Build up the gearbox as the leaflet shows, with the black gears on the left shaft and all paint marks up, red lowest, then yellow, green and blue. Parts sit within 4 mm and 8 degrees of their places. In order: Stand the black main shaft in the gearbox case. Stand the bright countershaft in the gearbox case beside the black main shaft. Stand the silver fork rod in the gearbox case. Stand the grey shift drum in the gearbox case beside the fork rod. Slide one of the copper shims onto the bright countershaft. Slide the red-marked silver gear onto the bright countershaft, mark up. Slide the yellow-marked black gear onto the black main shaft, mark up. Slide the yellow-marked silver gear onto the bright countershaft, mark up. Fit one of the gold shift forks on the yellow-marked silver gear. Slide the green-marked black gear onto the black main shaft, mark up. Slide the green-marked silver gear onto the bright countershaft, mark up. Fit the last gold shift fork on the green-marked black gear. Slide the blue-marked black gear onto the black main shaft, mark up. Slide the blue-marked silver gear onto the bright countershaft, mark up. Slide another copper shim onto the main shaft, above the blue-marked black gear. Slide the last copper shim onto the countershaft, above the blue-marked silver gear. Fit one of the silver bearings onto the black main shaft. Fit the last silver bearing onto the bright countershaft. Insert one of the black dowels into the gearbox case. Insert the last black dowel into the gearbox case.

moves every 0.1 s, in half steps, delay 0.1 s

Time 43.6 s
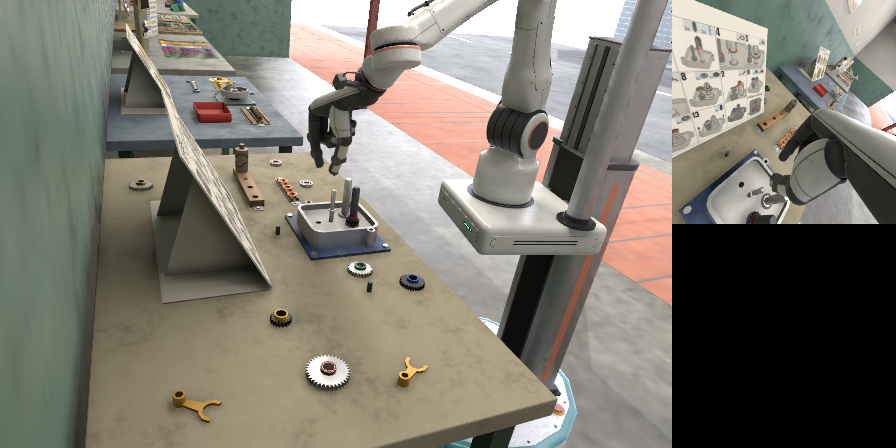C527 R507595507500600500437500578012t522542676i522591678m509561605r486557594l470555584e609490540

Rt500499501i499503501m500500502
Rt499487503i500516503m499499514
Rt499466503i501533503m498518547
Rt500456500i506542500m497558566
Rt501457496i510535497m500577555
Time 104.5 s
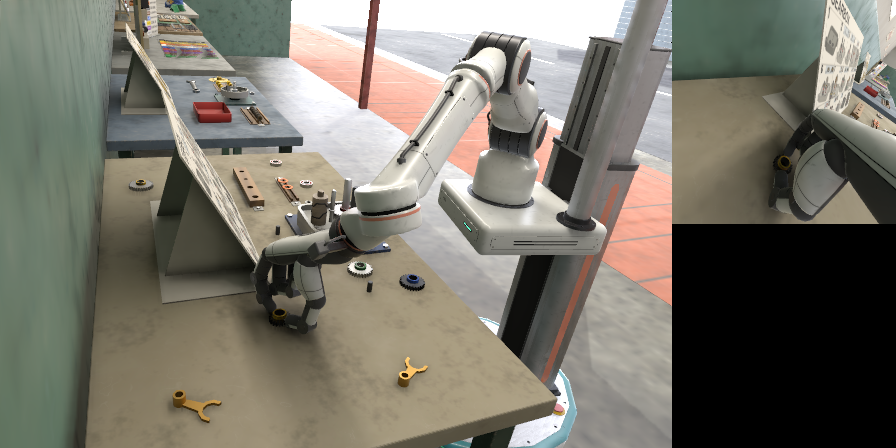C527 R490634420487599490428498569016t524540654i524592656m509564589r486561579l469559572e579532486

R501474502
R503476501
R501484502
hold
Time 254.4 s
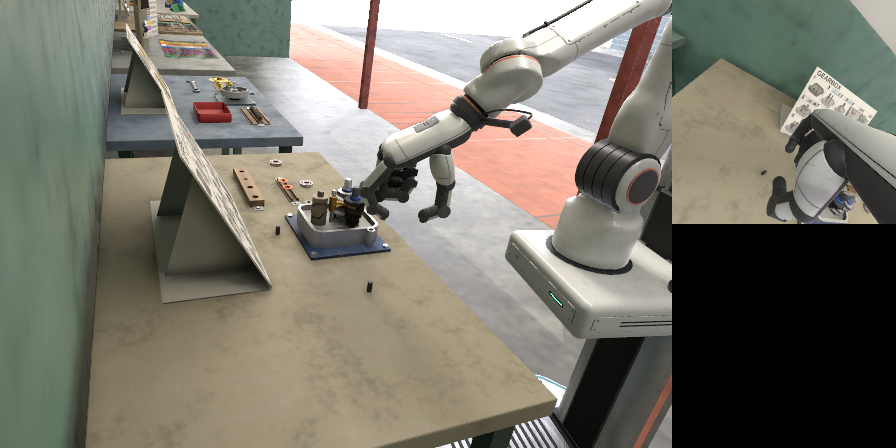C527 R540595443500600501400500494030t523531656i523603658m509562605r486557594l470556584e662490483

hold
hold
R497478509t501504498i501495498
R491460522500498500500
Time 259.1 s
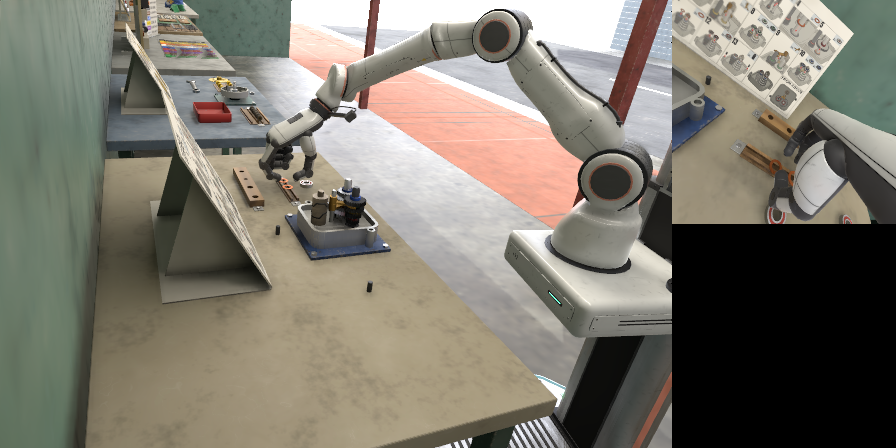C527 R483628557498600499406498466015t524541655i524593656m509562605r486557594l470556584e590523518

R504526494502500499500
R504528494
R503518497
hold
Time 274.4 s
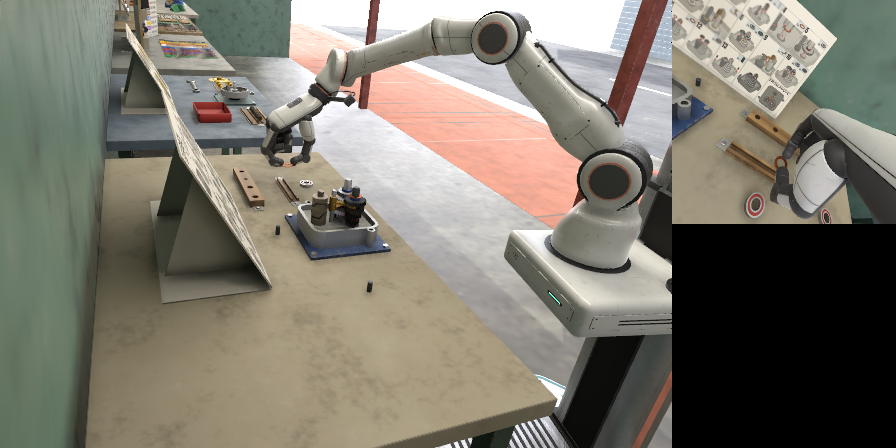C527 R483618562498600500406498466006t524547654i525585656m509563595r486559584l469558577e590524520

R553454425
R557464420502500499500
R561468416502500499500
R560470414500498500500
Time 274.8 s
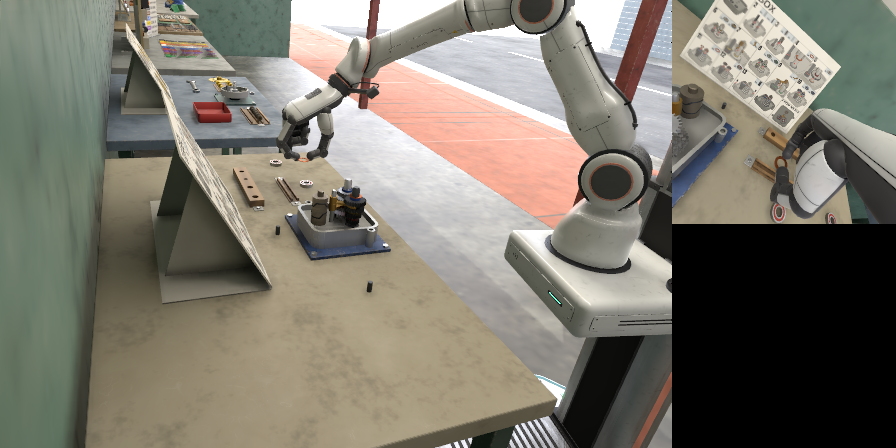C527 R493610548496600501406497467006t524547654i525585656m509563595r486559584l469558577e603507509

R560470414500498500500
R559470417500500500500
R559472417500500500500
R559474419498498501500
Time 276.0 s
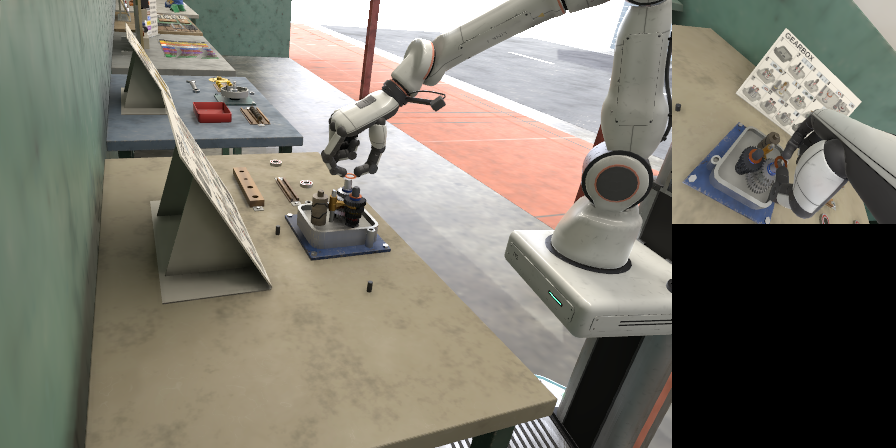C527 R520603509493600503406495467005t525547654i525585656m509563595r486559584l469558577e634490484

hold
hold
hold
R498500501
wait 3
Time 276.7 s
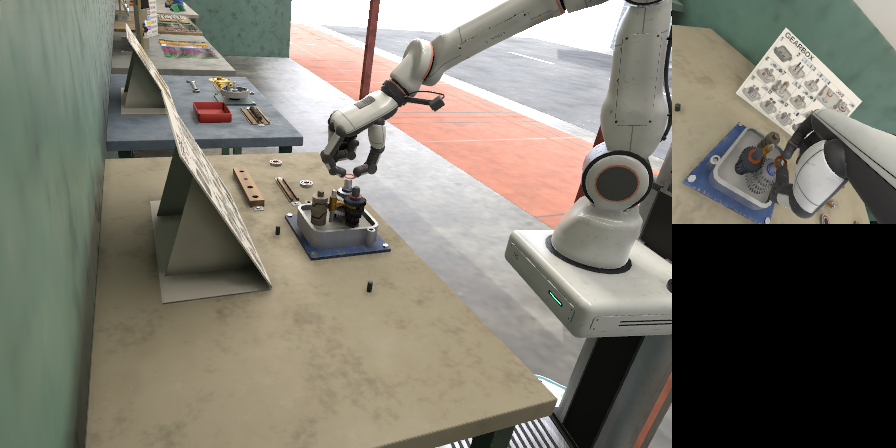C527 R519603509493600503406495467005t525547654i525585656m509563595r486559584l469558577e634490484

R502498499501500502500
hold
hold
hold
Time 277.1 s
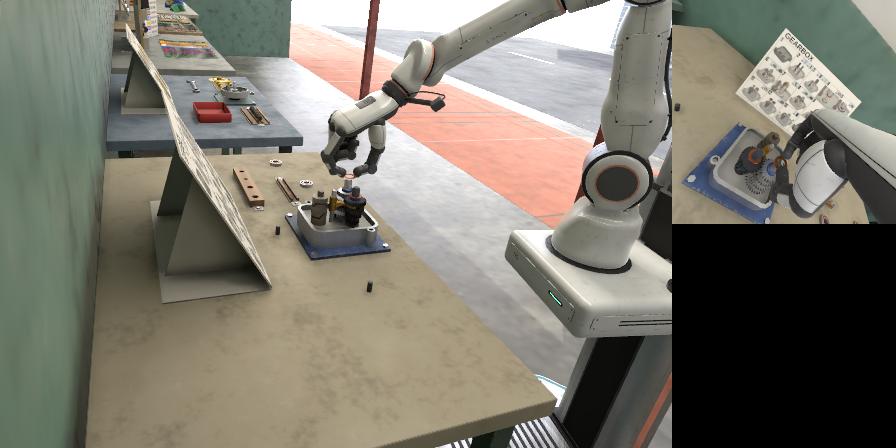C527 R520603509493600503406494467005t525547654i525585656m509563595r486559584l469558577e634490484

hold
R503502501499500498500
R503506503497500497500
R501510504
R501514502
R502516499
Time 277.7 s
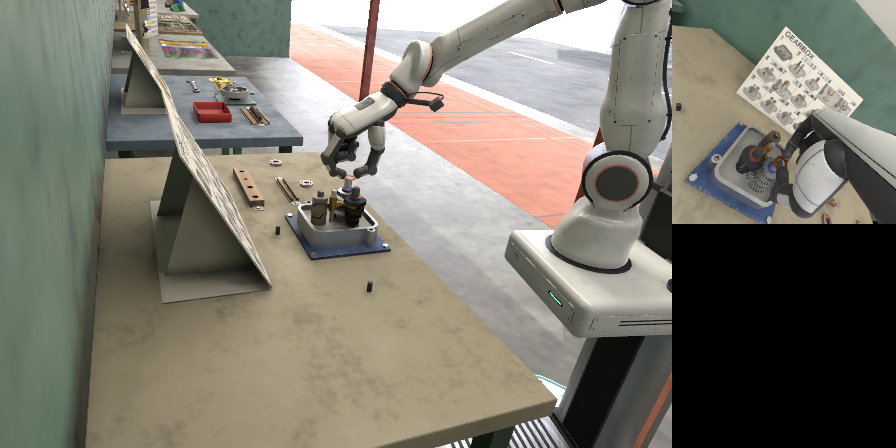C527 R520604509494600502406495467005t525547654i525585656m509563595r486559584l469558577e633490485

R502518499
R502516499
R500514500
R502508499
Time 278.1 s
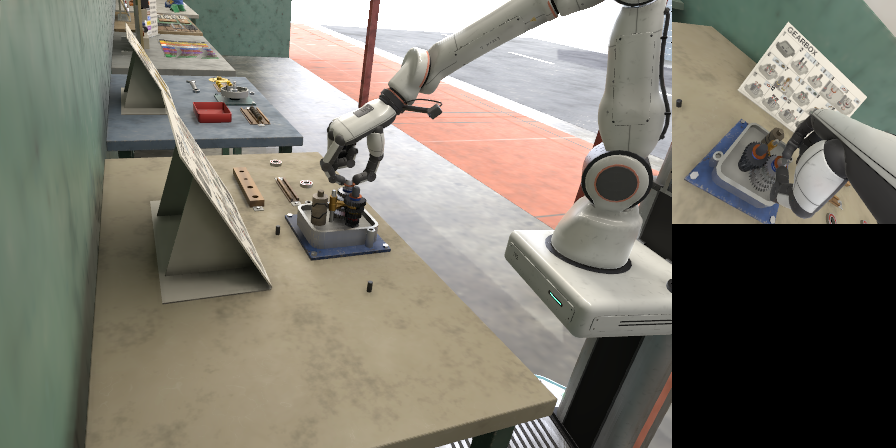C527 R520608509494600501406495467005t525547654i525585656m509563595r486559584l469558577e631490486

hold
R502500499
hold
hold
hold
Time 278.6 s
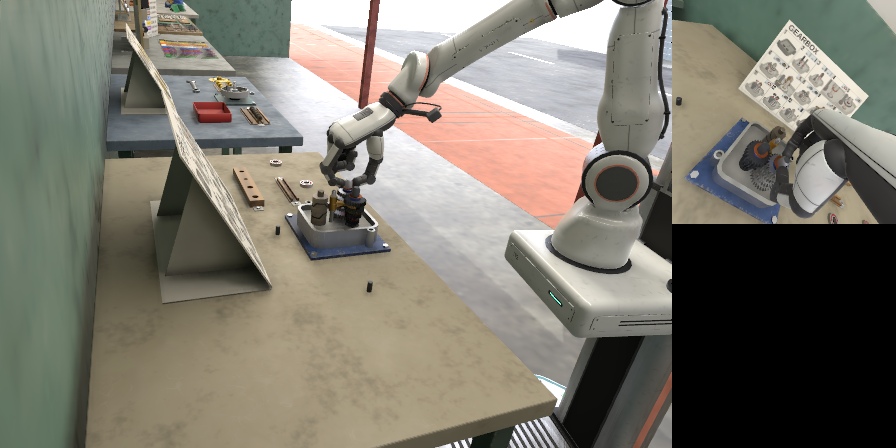C527 R520610509494600502406495467005t525547654i525585657m509563595r486559584l469558577e630491486

Rt500502500i500498500
Rt500499500i500499500
Ri500501500
Rt500498500i500502500
Rt500497500i500503500
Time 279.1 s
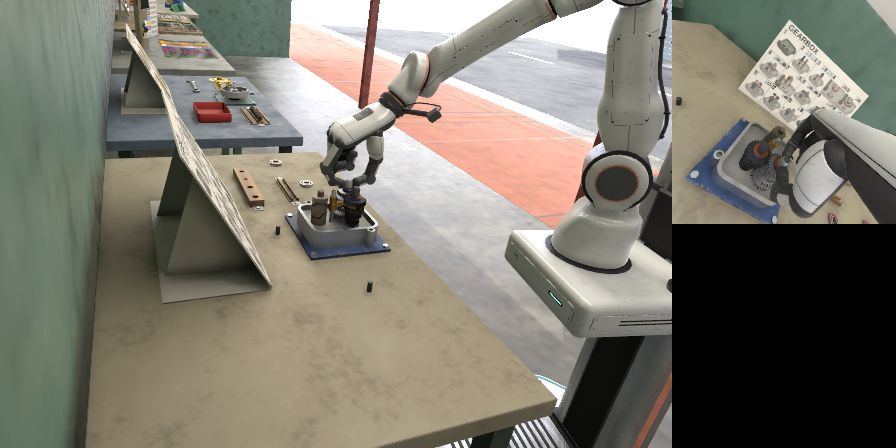C527 R520610509494600502406495467006t525547654i525585657m509563595r486559584l469558577e630491486

Rt500496500i499503500
Rt500497500i499503500
Ri500503499m500499504r500500503l500499502
Rm500499507r500501505
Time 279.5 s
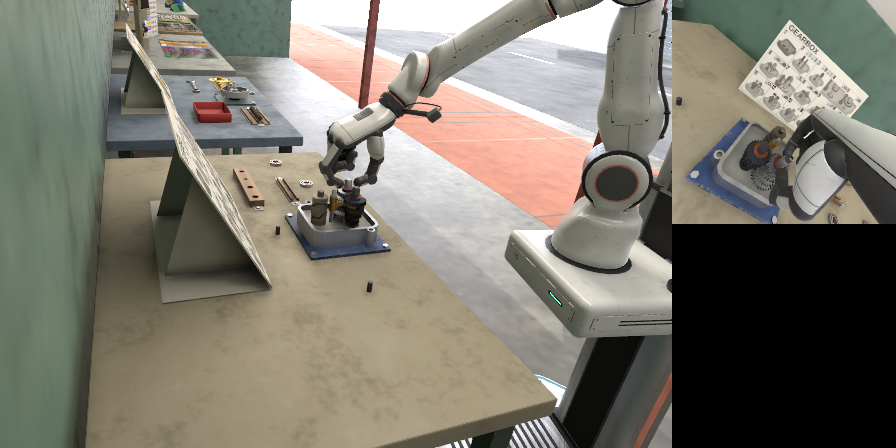C527 R520610509494600502406495467011t525543654i525589657m509563595r486559584l469558577e630491486

Ri500501500m500500508r500500505l500500502
R500490500m500500506l501500502
R501474502r500500503l501500502
R496462514500506500500r500500503l500500502
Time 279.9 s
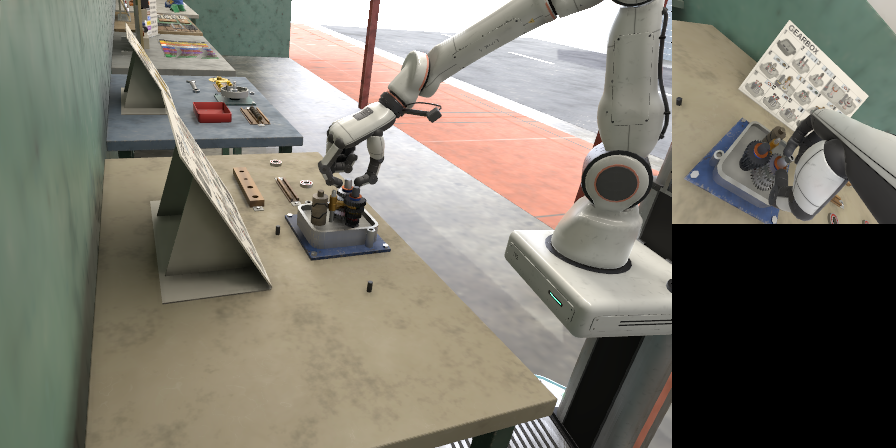C527 R520610509494600502406495467013t525543654i525591656m509562602r486559589l469557579e630491486

R486458534500518500500m500500501l500500502
R478472554499528498500r500499502l500500502
R474498566499534498500t500500501l501500502
R471518571499536498500r500499501
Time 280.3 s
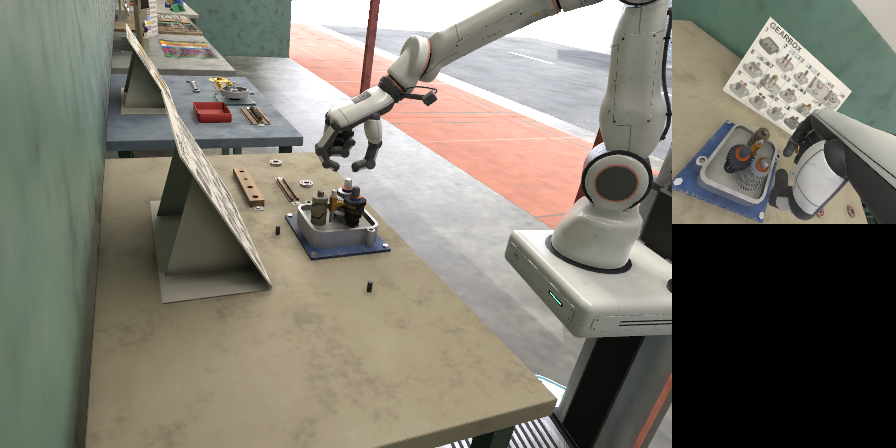C527 R517602516495600502403495478012t525543654i525591657m509561605r486559592l469557582e632490486

R472528573500536500500r500499501l501499501
R472530573500538500500
R472532573502538499500l500499501
R469532572503538501500
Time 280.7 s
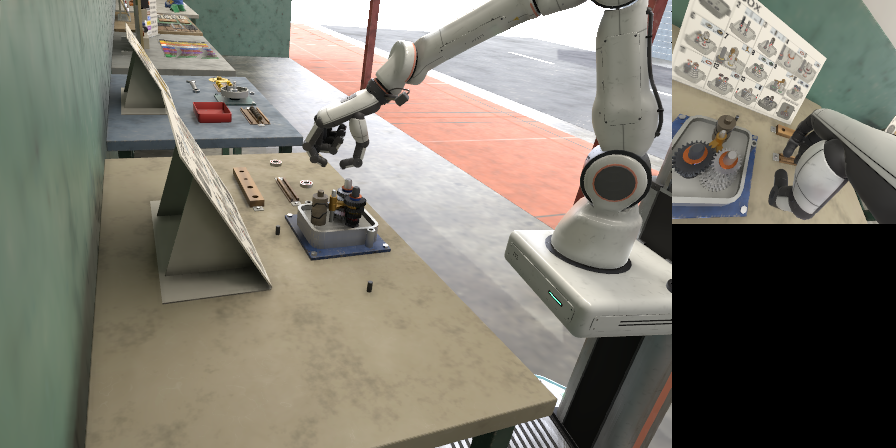C527 R511607532497600501400497506012t525542655i525591657m509561605r486557594l470556583e624493491

R469532572503538501500
R472530568503536501500l501500501
R474528566503534501500
R475528563501534502500
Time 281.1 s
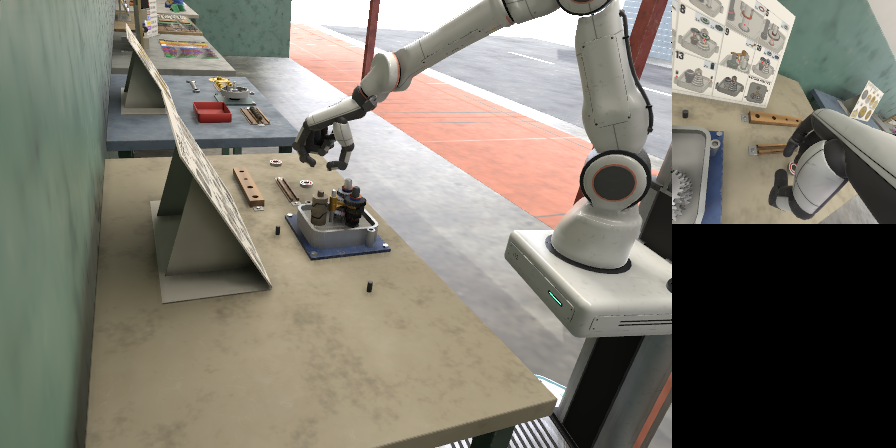C527 R505614546499600501405498531012t525542655i525591657m509561605r486557594l469556584e614497497

R477528563503532501500
R478530560503532501500
R478536554503530501500
R482544548502524499500
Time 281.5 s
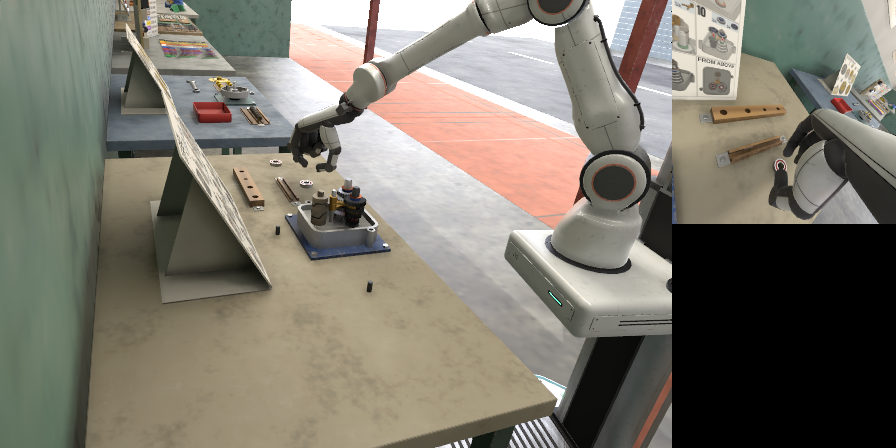C527 R499621562499600500417499556012t525542655i525591657m509561605r486557594l470556585e605503502

R491542528502514499500
R497536511
R503520501
R504506499503500501500
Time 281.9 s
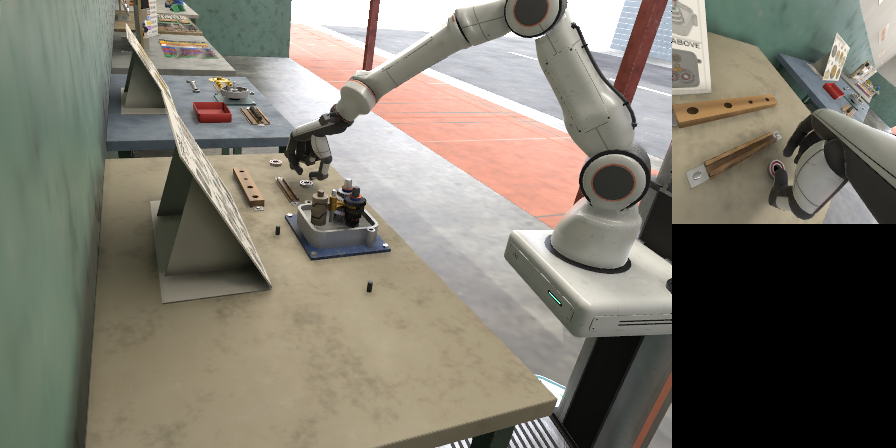C527 R496629569499600500424500565012t525543655i525591657m509561605r486557594l470556585e599509506

hold
hold
hold
hold
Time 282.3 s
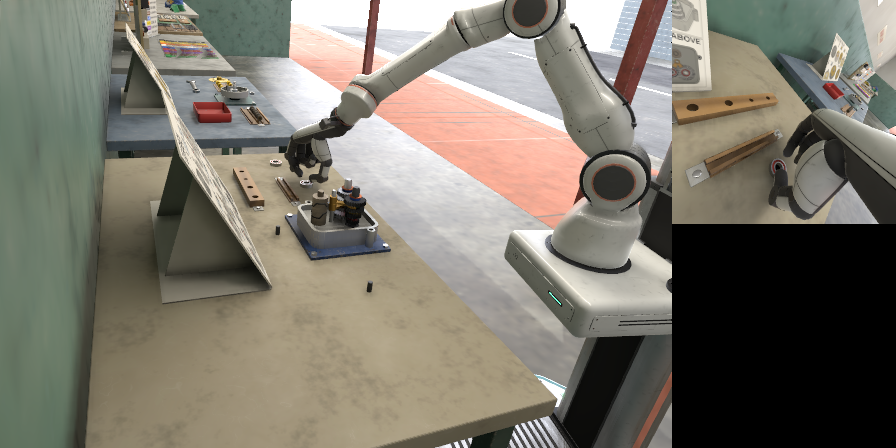C527 R496631569499600501424499565012t525543655i525591657m509561605r486557594l470556585e598509506

hold
R504496499
hold
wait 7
R503514497t499495500i499504500
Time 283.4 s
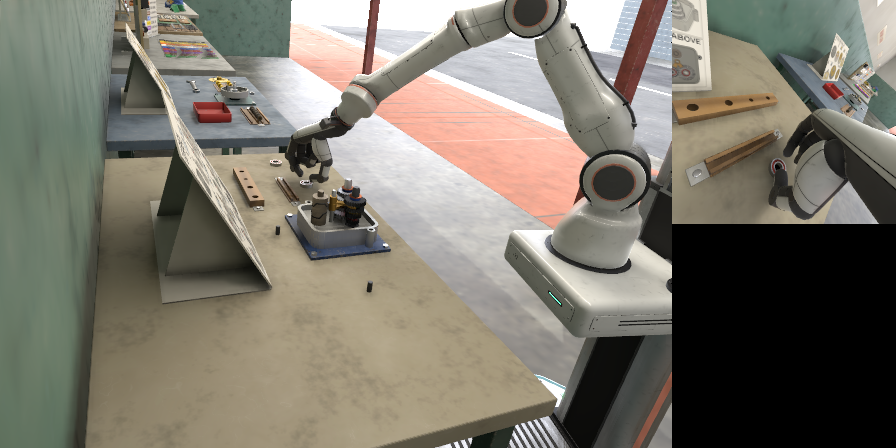C527 R496631569499600501424499565012t525543655i525591657m509561605r486557594l470556585e599509506

R503528497t499492500i499507500
R504528499
R502516499
R502506499
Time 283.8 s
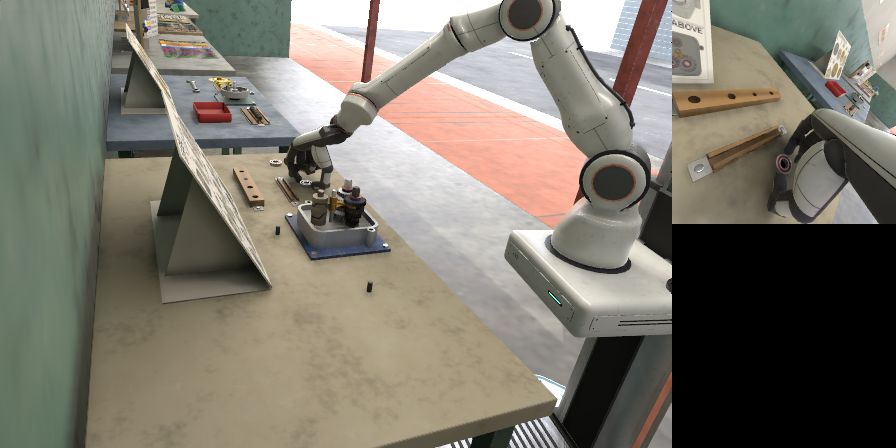C527 R496636568499600501424499565023t524535655i524597657m509561605r486557594l470556585e597510507

Ri500501500
hold
Ri500502500
Rt501505500i500498500
Rt501506500i501496500
hold
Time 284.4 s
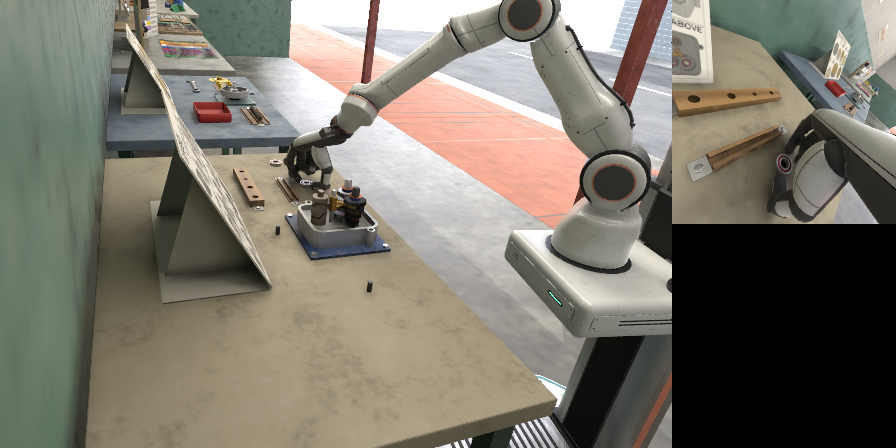C527 R496636568499600501424498565021t524537654i524597656m509561605r486557594l470556585e597511507

Ri500496501
Rt500499501i500496501
Rt500503499i500495499m500500499r500500498l500500499
Rt501510496i502490495m500500496r500500496l500500496
Rt501516493i503485492m500499495r500500496l501500496
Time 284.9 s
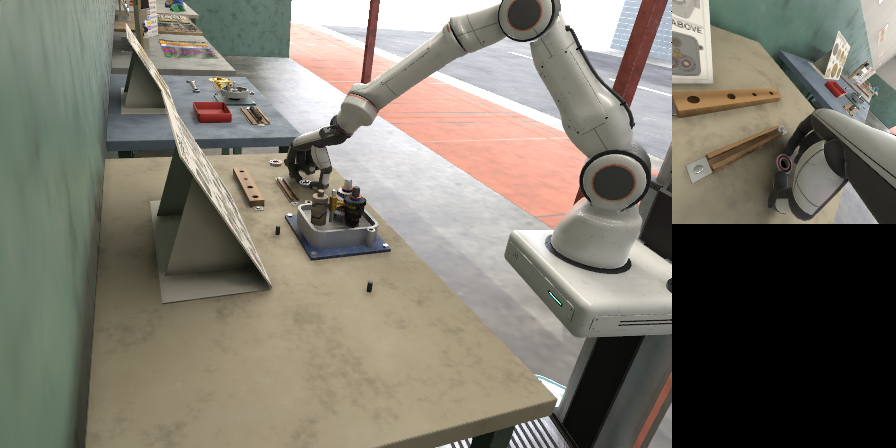C527 R496636569499600501424498565016t524540654i524592656m509561604r486557593l470556584e597511507

R504500499t501515494m500500495r500500496l501501496
Rt501516495i502484494m500500495r500500496l501501496
R502496499m500500495r500500496
Rm500500496r500501496l500501497
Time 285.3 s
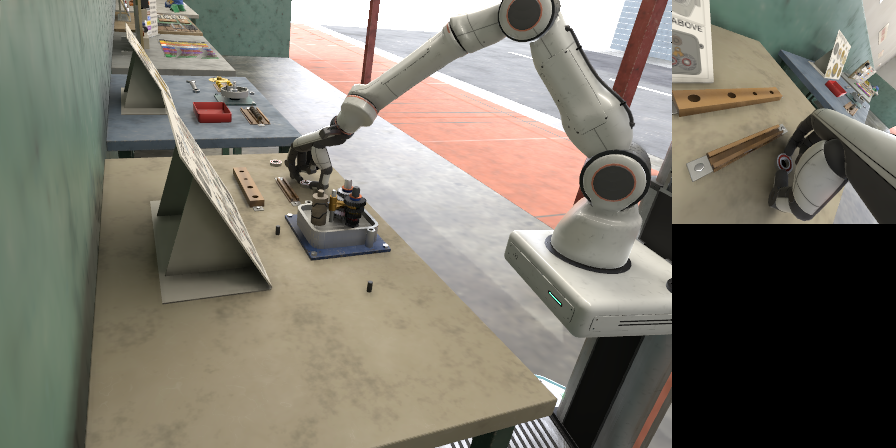C527 R497636568499600501424499565013t524542653i525591655m509561598r486557588l470557579e597511507

R502496499m500500496r500501496l500501497
R502492499m500500496r500501496l500501497
R502488499
R502482499t502516493m500501497r499501497l500501497
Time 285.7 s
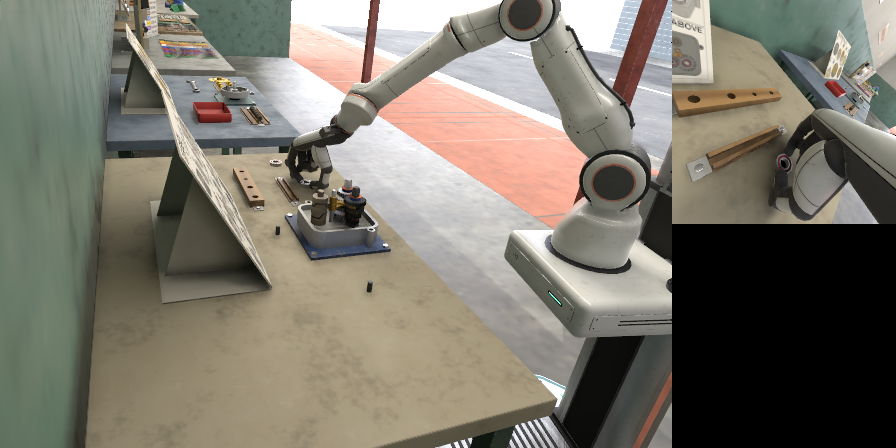C527 R497635568499600501424499565013t524541654i525591655m509561592r486558583l470558575e597510507

R501476497
R501472497
R502476499t501516494m500502498r500502499l500501499
R502488499
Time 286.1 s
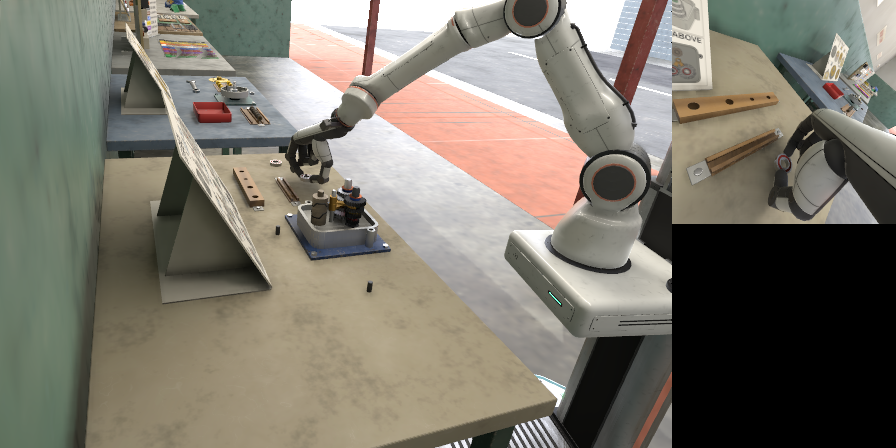C527 R496631568499600501424498565014t525542654i525591656m509562590r486558580l469559573e599509506

R502494499
Rr500502499
hold
R501494497
R504476492
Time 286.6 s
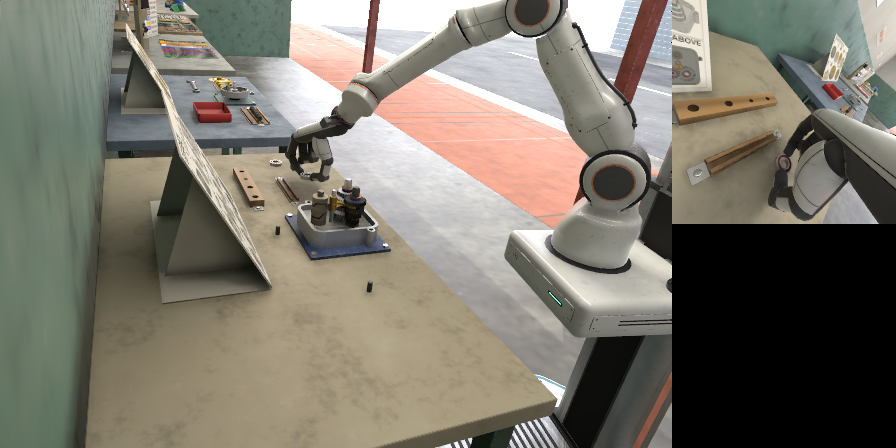C527 R497630568499600501424499565015t525542654i525591656m509564589r486561579l469560572e599508506

R509454482
R518438460
R529438435502498499500
R533442415502496499500
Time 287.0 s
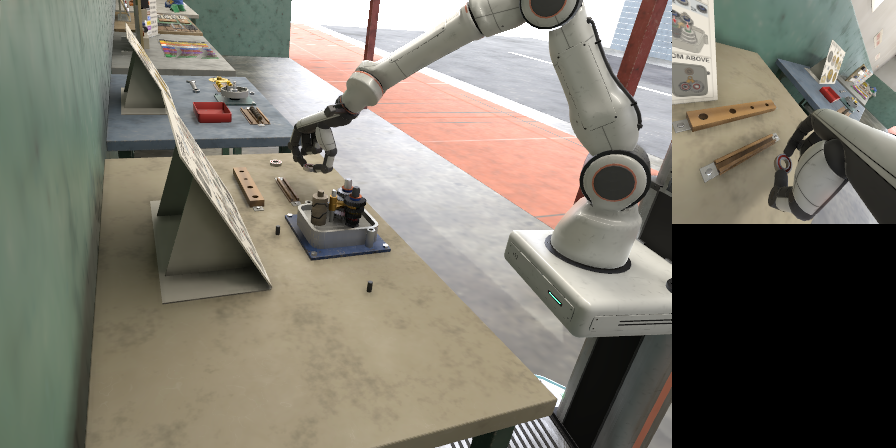C527 R498622564498600501424498565015t525542654i525591656m509564589r486561579l469560572e604504502

R538452405499496498500
R540462400497496497500
R540468400497496497500
R540472400497496497500
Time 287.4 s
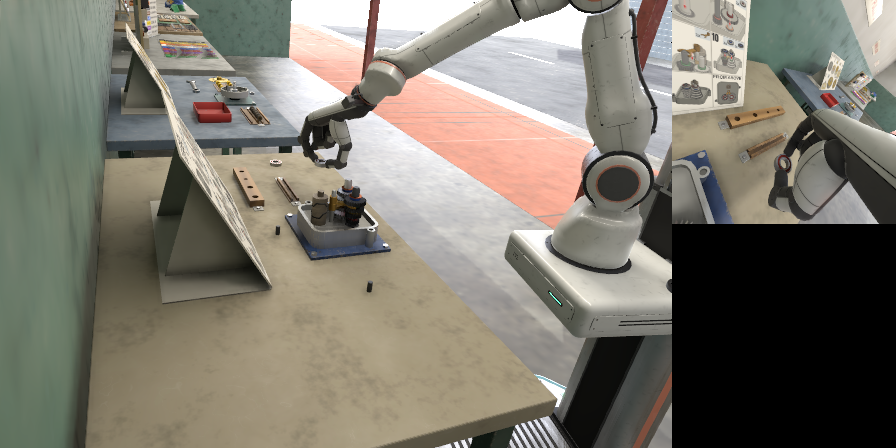C527 R507610543498600502423497563015t525542654i525591656m509564589r486561579l469560572e617495491

R540472400497494497500
R540470398
R540470400497496497500
R540472400497496497500
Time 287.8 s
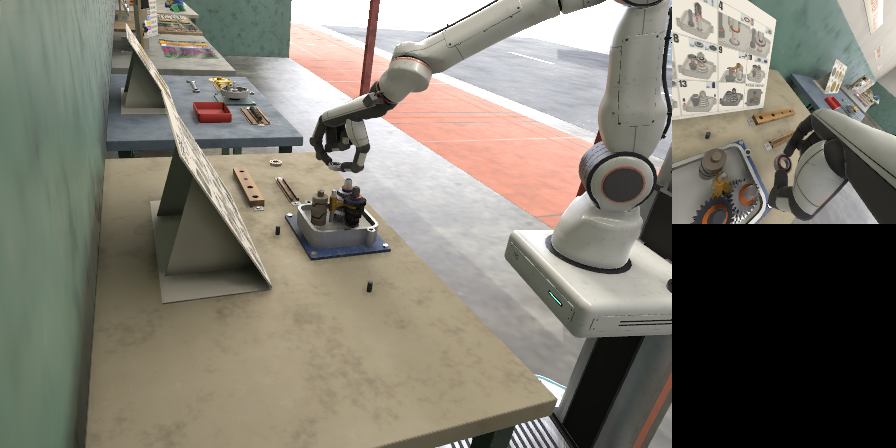C527 R514605524498600502421497561015t525542654i525591656m509564589r486561579l469560572e630490482

R539476403497494497500
R535488415
R529500429497496497500
R518516454
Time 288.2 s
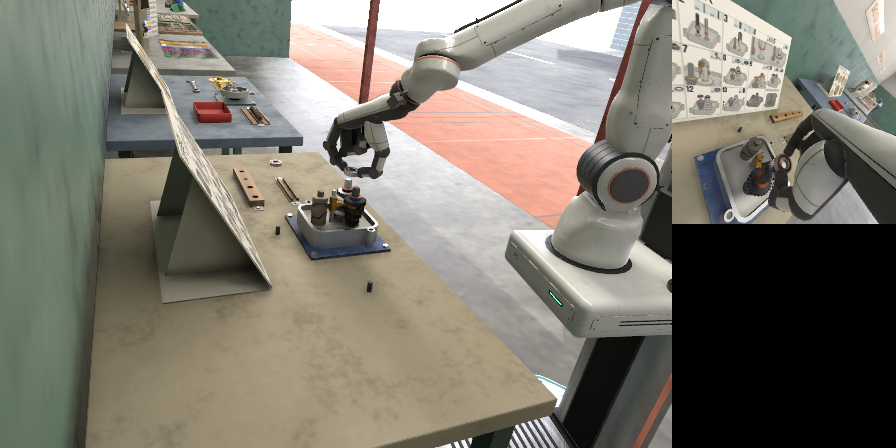C527 R522600502498600502419498559015t525542654i525591656m509564588r486561579l469560572e643489478

R508524480
R503520495
hold
hold
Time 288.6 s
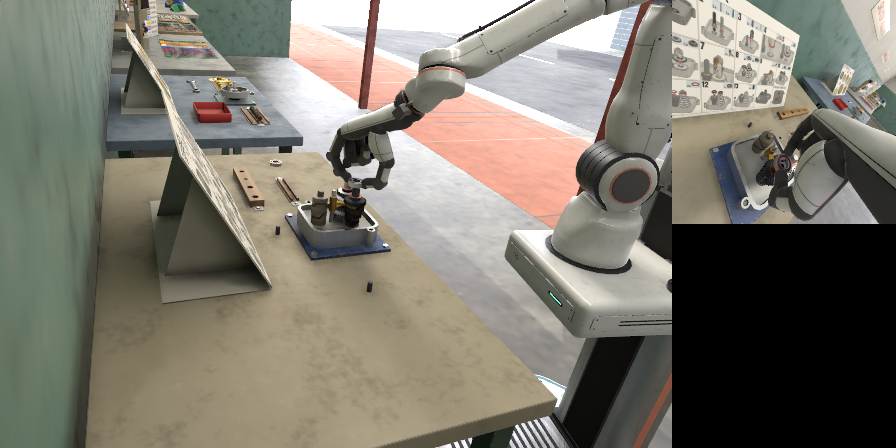C527 R524603498499600501419499558015t525542654i525591656m509564588r486561579l469560572e644489478

hold
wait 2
R501500502
hold
R501500502
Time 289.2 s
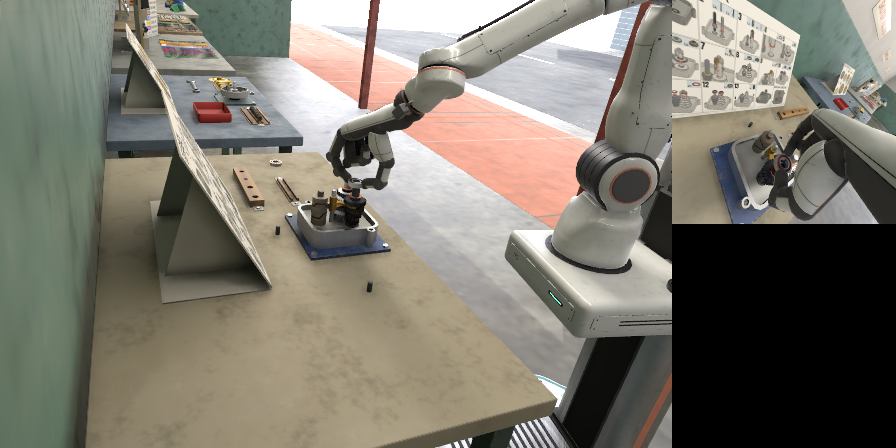C527 R524603498500600500419499558015t525542654i525591656m509564588r486561579l469560572e644489478

hold
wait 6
R503502503499500498500
R504506505499500496500
R504510505
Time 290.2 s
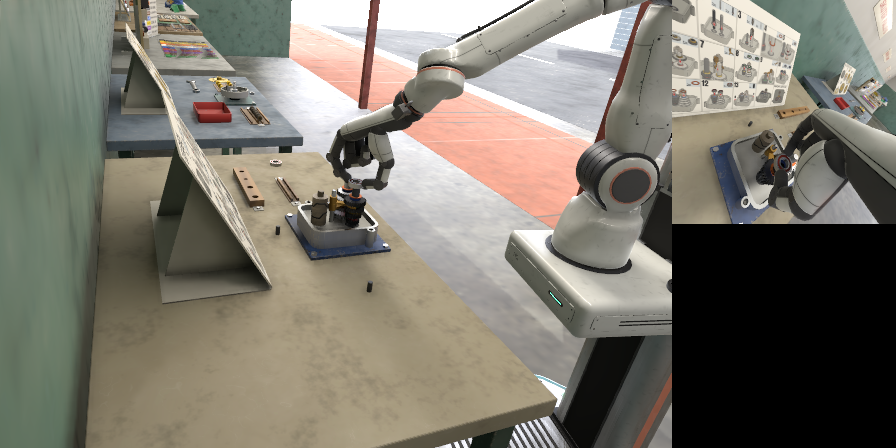C527 R524604498501600500419500558015t525542654i525591656m509564588r486561579l469560572e643489478

R503512501
R502514499
R500516500
R501516502
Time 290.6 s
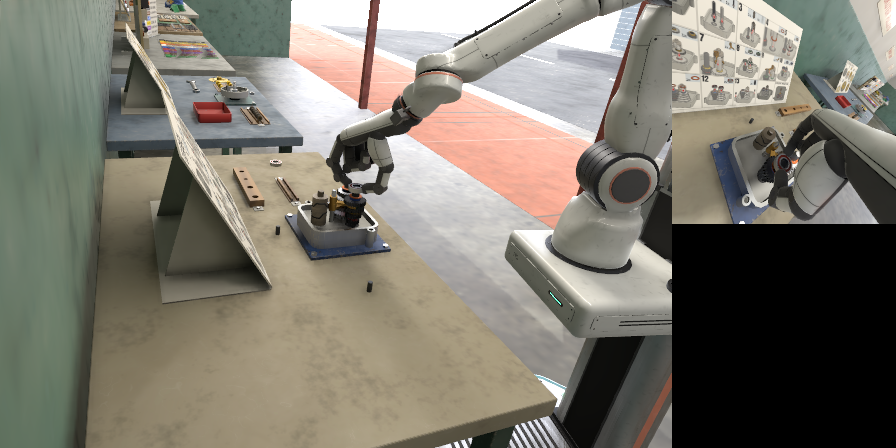C527 R524607498501600500419501558015t525542654i525591656m509564588r486561579l469560572e642489478

R503514501
R502508499
hold
hold
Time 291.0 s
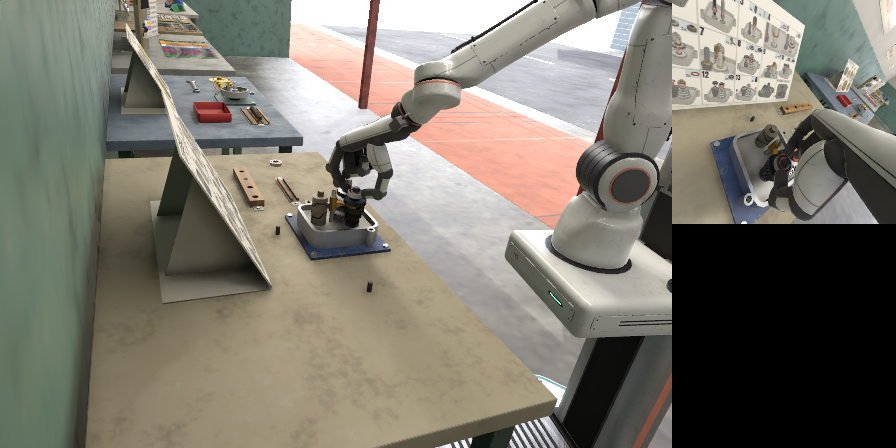C527 R524610499501600500419501558015t525542654i525591656m509564588r486561579l469560572e640489478

hold
Rt500508497i501492497
Rt500499500i500499500
Ri500501500
Rt500499500i500501500
Rt500499500i500502500
